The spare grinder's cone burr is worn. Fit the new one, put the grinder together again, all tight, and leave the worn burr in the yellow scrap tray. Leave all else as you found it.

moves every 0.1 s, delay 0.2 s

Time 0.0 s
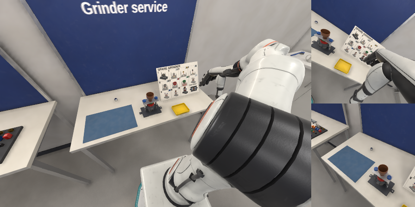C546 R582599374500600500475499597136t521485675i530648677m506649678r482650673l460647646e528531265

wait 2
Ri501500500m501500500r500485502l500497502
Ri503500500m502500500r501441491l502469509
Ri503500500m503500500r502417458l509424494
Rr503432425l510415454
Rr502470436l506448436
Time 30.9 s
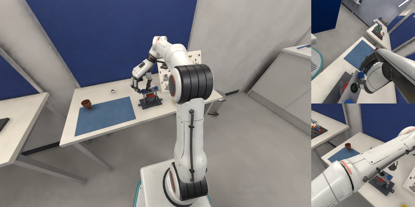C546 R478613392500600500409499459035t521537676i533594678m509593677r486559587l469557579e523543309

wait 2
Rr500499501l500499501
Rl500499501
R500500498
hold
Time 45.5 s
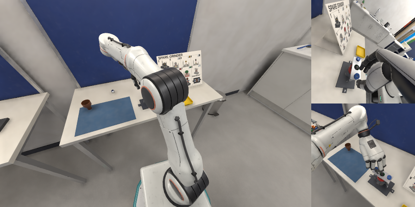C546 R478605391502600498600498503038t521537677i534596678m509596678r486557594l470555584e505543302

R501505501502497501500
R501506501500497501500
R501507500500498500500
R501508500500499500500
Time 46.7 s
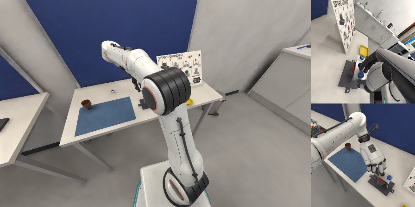C546 R478612392501600500600499507036t521538677i533595678m509595678r486557594l470555584e506542301

R501499500501500500500
R500499500
hold
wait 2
Rt500506500i500494500m500495500
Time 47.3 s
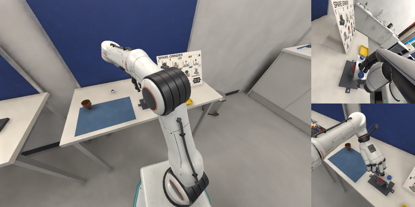C546 R478612392501600501600499507036t521538677i533595678m509595678r486557594l470555584e505542301

hold
Rt500506500i500494500m500495500
Rt500505500i500494500m500495500
Rt500505500i500494500m500495500
Rt500505500i500494500m500495500
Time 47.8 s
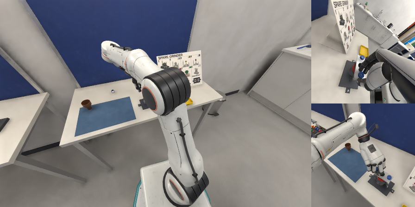C546 R478612392501600501600499507025t522544677i534589678m509590678r486557594l470555584e505542301

R501499499500496501500t500500499i500499499m500494499
R501499499500491501500t500507497i499495498m500497498
R501499499500484500500t501517495i498491497m500494497r500501496l500501497
R500498500501477500500t502526492i498487496m500490495r500500496l501500496
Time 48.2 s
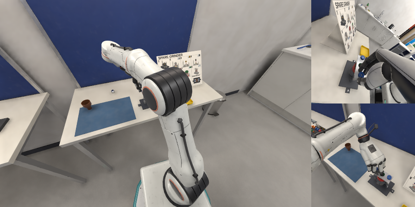C546 R478612392501600501599499511019t521545677i534585678m509585679r486557594l470555584e506542300

R501498499501474500500r500500496l501501496
R501498499501473500500t503526491i498486495m499488495r500500496l501501496
R501498500501472500500t503527491i497486495r500500496
R501498500501473500500r500501496l500501497
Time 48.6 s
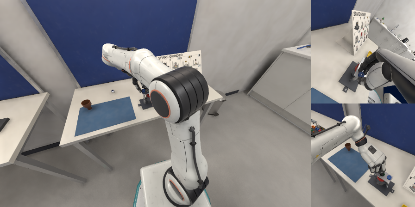C546 R477612393501600501592499539015t521548676i534584678m509585678r486557590l470556581e511537292

R501498500501473501500r500501496l500501497
R501498500501473501500t503527490r500501496l500501497
R501498500501473501500
R501498500501473500500r499501497l500501497
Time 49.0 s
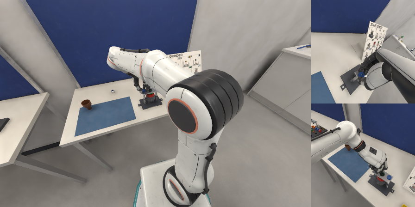C546 R477612392501600501568499574015t521548676i534584678m508584677r486558585l470558576e519534282

R501498500501473500500
R500498500501473501500
R500498501501474501500r500502499
R500498500501475501500
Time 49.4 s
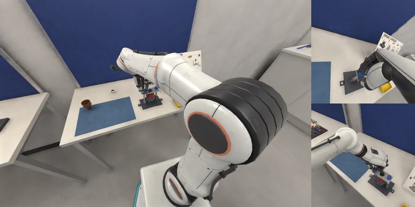C546 R477612392501600501527499596014t521548676i534584678m508584677r486558580l469559573e526532273

R500498500501476501500
R500498501501479501500
R500498501500481501500
R500498501500482501500
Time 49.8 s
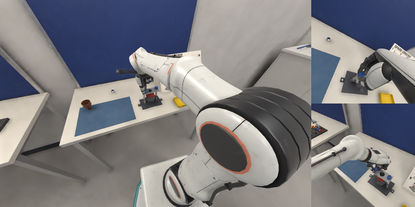C546 R477612392501600501494499600014t521548676i534584678m508584677r486560580l469559572e530532268

R499498501500483501500
R499498500500484501500
R500498500500484501500
R500498500500483501500
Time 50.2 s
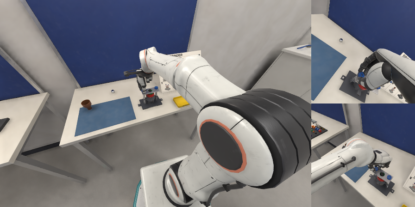C546 R477612392501600501463499593014t521547676i534583678m508584677r486560580l469559572e530532267

R499498500500483501500
R499498500499482501500
R499498501499481501500
R499498500499481501500
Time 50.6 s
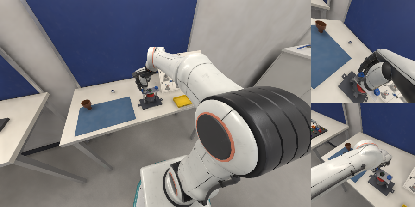C546 R478612392500600502441499581014t521547676i534583678m508583677r486560580l469559572e529532269

R499498500500479501500
R499498500499477500500
R498498500499475500500
R498499500499475501500
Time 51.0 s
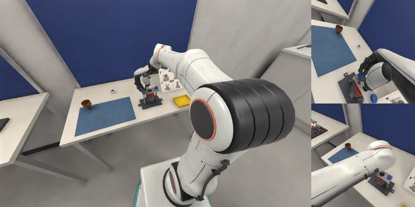C546 R478612392500600502419499559014t522547677i534583678m508583677r486560580l469559572e528532275

R499499500498474501500
R499499500498473500500
R499499500498472500500
R499499499498472500500i497486495m500492496r499501499
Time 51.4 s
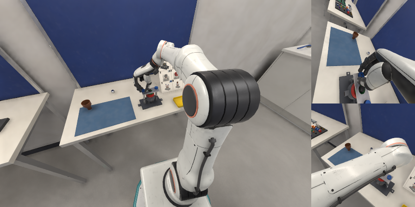C546 R478612392500600502404499529014t522547677i534583678m508582677r486560580l469559572e527534285

R498499499498472500500
R498499499498473500500
R498498499498476499500
R499498499498481499500
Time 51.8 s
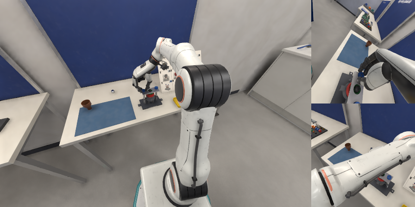C546 R478612392499600502402500482014t522547677i534583678m508582677r485561579l469559572e525538299

R498499499498488500500
hold
hold
R499498498499500499500t500528490
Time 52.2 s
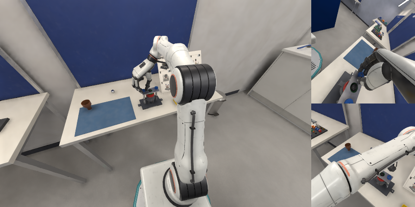C546 R478612392499600501409499459014t523547676i534584678m508582677r485561579l469559572e523542308

hold
hold
Rt500514496i498493498m500496499
Rt501500500i500500501m500499500
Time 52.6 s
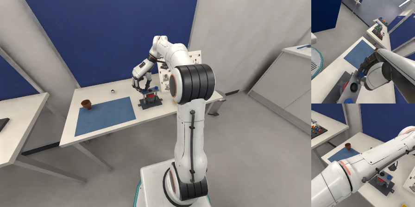C546 R478612392499600501409500458014t522548676i534584678m508582677r485561579l469559572e523542308

Rt500499500i500501500m500501500
Rt500499499i500501499m500501499
Rt500499499i500502499m500502499
Rt500499500i500503500m500503500
Rt499493500i500509500m500509501r500500504l500498504
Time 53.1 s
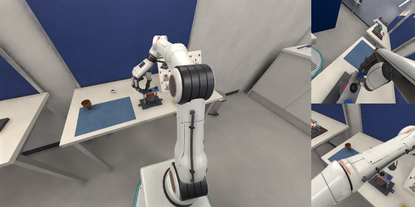C546 R478612392500600500409500459019t523544677i534585678m508584677r485561579l469559572e523542309

Rt499492500m501509501r500498505
Rt499495500m501507501r500497510l501498508
Rt499500500i499502500l501499506
R501499499500503500500r500500505
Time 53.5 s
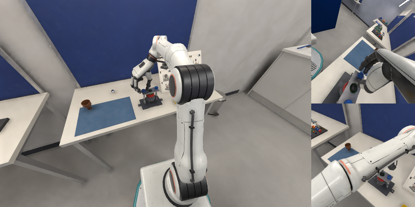C546 R478612392500600500409500459035t522537677i534594678m508593677r485559584l469557576e523542309

R501499499500509500500t500501500m500501500r500500503l500500502
R501499499500516500500r500500503l500500502
R501499498500522501500l501500502
R500499498501526501500r500500502l501500502
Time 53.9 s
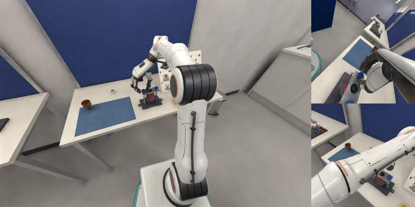C546 R478612392500600500407500464036t521538677i533595678m509595678r486558591l469556582e523541307

R500499499501528500500l501499501
R500499499501528500500l500499501
R501499499502528501500
R501499498502527501500
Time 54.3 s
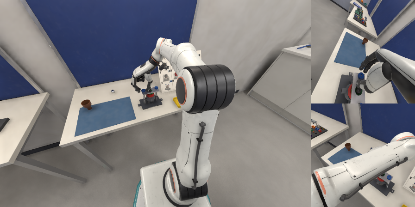C546 R477612392500600499400500506036t521537677i533595678m509595678r486558594l470556584e525537296

R500499498502527501500
R500499499501527500500
R501498499501525500500
R501498499502523500500
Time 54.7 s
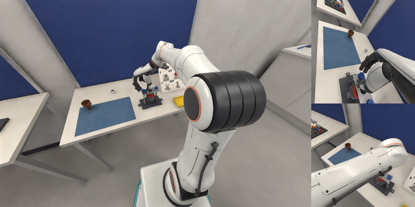C546 R477612392499600500411500545036t521537677i533595678m509595678r486558594l470555585e527533283

R500499498502522500500
R500499498501520500500
R500499499501519500500
R500499499501518500500
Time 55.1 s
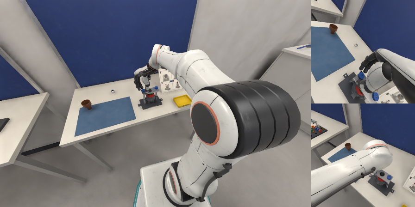C546 R477612392499600500432499573036t521537677i533595678m509595678r486558594l470555585e528532273

R500499499501517499500
R500499499501517499500
R500499499500517500500
R500500499500517500500
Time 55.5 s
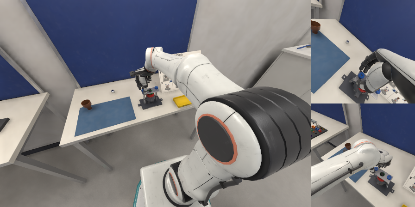C546 R477612392499600501454499589036t521537677i533595678m509595678r486558594l470555585e529532268

R500500500500516499500
R501499500501517499500
R501499500501519499500
R500499499500521500500
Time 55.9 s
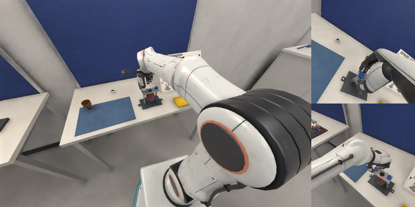C546 R477612392499600501478499598036t521537677i533595678m509595678r486558594l470555585e530532267

R500499499500522500500
R501499500500524499500
R500500500500526499500
R500500500499527499500
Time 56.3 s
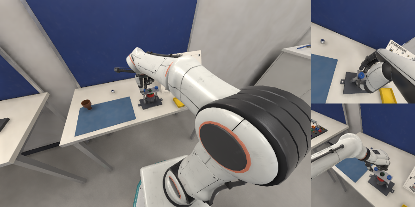C546 R477612392498600502510498599036t521537677i533595678m509595678r486558594l470555585e529532268

R500500500499527499500
R500500500499528499500
R500500499499528499500
R501501499499527499500
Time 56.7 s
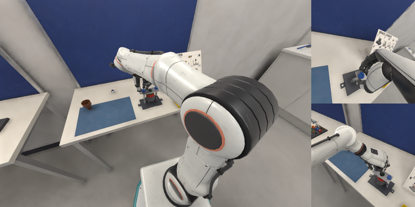C546 R477612393499600502549498587036t521537677i533595678m509595678r486558594l470555585e525532275

R501501499499527499500
R501501499499527500500
R500500499498527500500
R500500500498527500500
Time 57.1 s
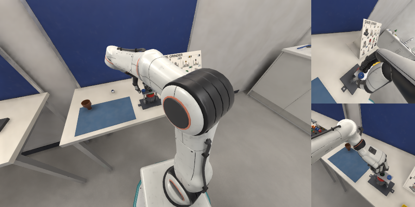C546 R477612393500600503580498559036t521537677i533595678m509595678r486558594l470555585e517534284

R500501500498527500500
R501502499498524500500
R501501499499519500500
R501501499499512500500
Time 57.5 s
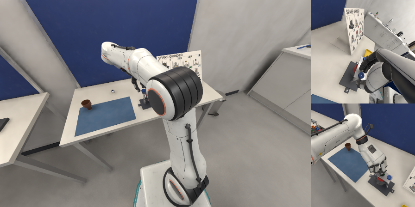C546 R477612393500600502597499523036t521537677i533595678m509595678r486558594l470555585e509539295

hold
R500500499499501500500
hold
hold
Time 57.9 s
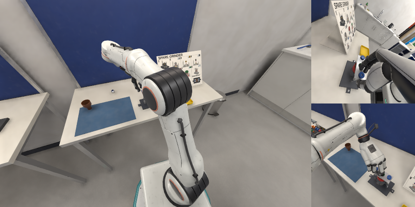C546 R478612393501600502600499508036t521537677i533595678m509595678r486558594l470555585e506542300

R502499498499500500500
Rt500503500i500498500m500497500
Rt500505500i500495500m500495500
R501499499t500505500m500495500
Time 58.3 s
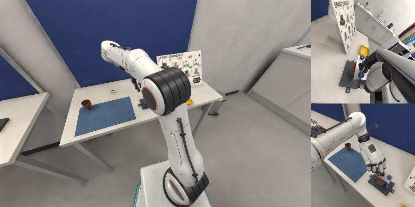C546 R478612393501600501600499508036t521538677i533595678m509595678r486558594l470555585e506542301

Rt500505500i500495500m500495500
Rt500504500i500495500m500495500
Rt500504500i500495500m500495500
Rt500504500i500495500m500495500
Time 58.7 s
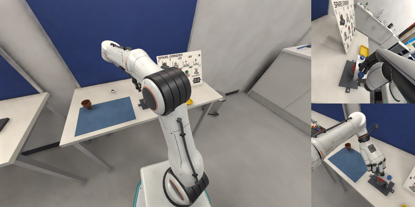C546 R478612392501600501600499508023t522544677i533589678m509588678r486558594l470555585e506542301

Rt500501500i500500499m500499500
Rt500509497i499495498m500496498r500500498l501501499
Rt501519494i498491497m500491496r500500496l501501496
R501499499500499500500t502527491i498486496m499487494r500500496
R501499499500494500500t502525491r500500496l501501496
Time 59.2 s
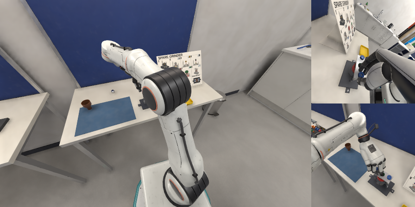C546 R478612392501600501600499508019t522546677i534587678m509586678r486558594l470555585e506542301

R501499499500488500500t502526491i498486496r500500496l501501497
R501499499500482500500r500501496l501501497
R502499499500476500500r500501496l500500497
R501499498500474501500r500501496l500500497
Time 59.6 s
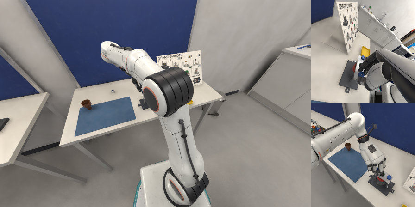C546 R477612392501600500599499517015t522548676i534585678m508584678r486558588l470557579e507541298

R501499498501474501500m500488495r500501496l500501497
R501499499501473501500
R501499499501473500500r500501497l500501498
R501499499501473500500
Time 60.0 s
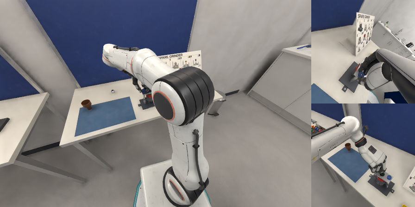C546 R477612392501600500585499552015t522548676i534585678m508584678r486559583l470558575e514536289

R501499499500473501500r499502498l500501498
R501499500500474501500
R501499500501474501500
R501499499501474501500
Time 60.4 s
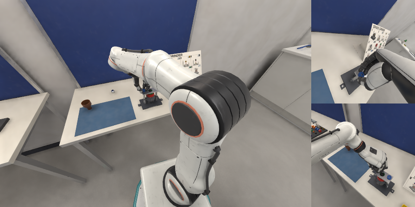C546 R477612392501600500562499579015t521548676i534585678m509584678r486559581l469559573e522533279

R500499499501473501500
R500499500500474501500
R500499500500476501500
R500499500501478501500
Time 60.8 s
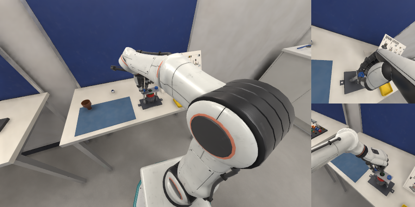C546 R477612392501600500526500597015t521548676i534584678m509584678r485561580l469559572e528532271

R501499499501480501500
R500499499500482501500
R500499500500483501500
R500500500500483501500
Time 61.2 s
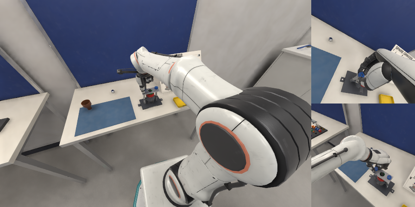C546 R477612392501600501490500599015t521548676i534584678m509584678r485561580l469559572e530532267

R500500499500483501500t504526491r500501499
R500499499500484501500
R500499499500484501500
R500500499499484501500
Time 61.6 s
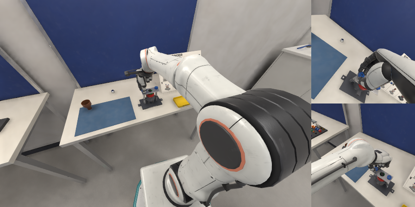C546 R477612392500600501461499592015t521548676i534584678m509584678r485561580l469559572e530532267

R500499500499483500500
R500499500500482500500
R500499500500481501500
R499499500499480501500
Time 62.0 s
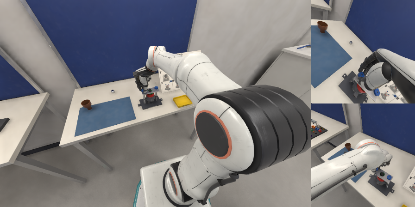C546 R478612392500600500439500579015t521548676i534584678m509584678r486561579l469559572e529532270

R499499500499479501500
R499499499499477500500
R499500499499475500500
R499500499499474500500
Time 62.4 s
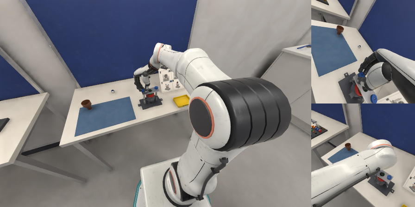C546 R478612392500600501418499558015t522547676i534584678m509583678r486561579l469559572e528532277

R500499499499474501500
R500500499499473500500
R499500499498473500500
R499500499498473500500
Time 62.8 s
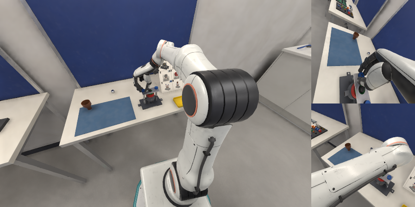C546 R478612392499600501403499523015t522547676i534584678m509583677r486561579l469559572e526534287

R499500499498474500500
R499500498498474499500
R499500498498474499500
R499500498499479499500
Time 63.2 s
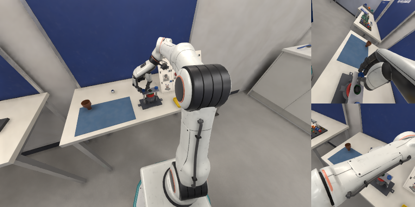C546 R478612392499600501402499483015t523547677i534584678m509583677r486561579l469559572e525538300

R499500498499485499500
R499500498498492499500
hold
Rt501527490m500491495
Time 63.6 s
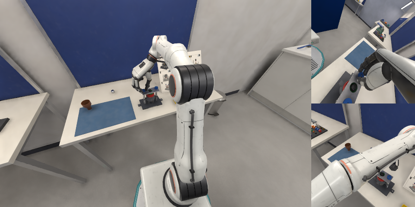C546 R478612392499600501412500453015t523547677i534584678m509582677r486561579l469559572e522543310

hold
hold
R500498498
R500497498
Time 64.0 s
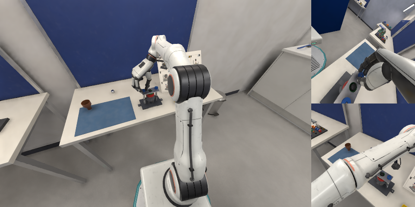C546 R478612392499600500413499451015t523547677i534583678m509582677r486561579l469559572e522544311

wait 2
Rt500514496i499494498m500495498
Rt501500500i500499500m500499500
Rt500499500i500501500m500501500
Rt500499500i500502500m500502500
Rt500500499i500503500m500503500
Rt500499499i500503500m500503500
